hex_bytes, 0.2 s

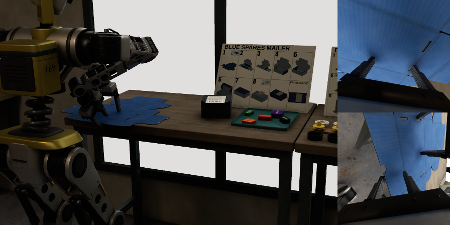R -291 528 1828, 31 79 53, 39 -62 68, 50. L -287 524 1999, 11 97 24, -91 0 42, 99. Base. Camera 541, -1 27 96, 100 3 0

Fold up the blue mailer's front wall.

80E8AC7728008008008B6800800800800800800174800800800
